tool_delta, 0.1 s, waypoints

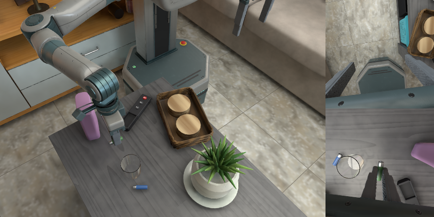R -150 735 431, 1 100 -5, -47 5 88, 13. L 314 503 763, 0 100 0, -80 0 -60, 128. Camera 836, 1 79 61, 100 -1 0

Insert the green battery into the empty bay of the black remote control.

R455558509497497468488 L500500500500500500500
